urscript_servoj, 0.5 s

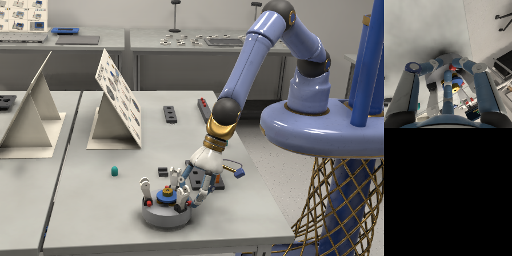R joints -42 51 3 88 -20 18 28, 525 420 882, 34 22 -91, 76 50 41, 21, tips 0 -19 146, 16 9 146, -16 9 146. Torso joints 591. Base. Camera 700 1435 1526, -15 -91 -39, -99 14 4
servoj([-0.7310, 0.8986, 0.0475, 1.5308, -0.3534, 0.3144, 0.4888])
rq_move(217)
set_thumb([0.000, -0.019, 0.146])
set_index([0.016, 0.009, 0.146])
set_middle([-0.016, 0.009, 0.146])
set_torso([0.591])
set_base([0.000, 0.000, 0.0000])

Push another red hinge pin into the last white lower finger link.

servoj([-0.7904, 0.8661, 0.0087, 1.6038, -0.3514, 0.2751, 0.5359])
rq_move(219)
set_thumb([0.000, -0.018, 0.146])
set_middle([-0.015, 0.009, 0.146])
set_base([0.000, 0.000, 0.0002])
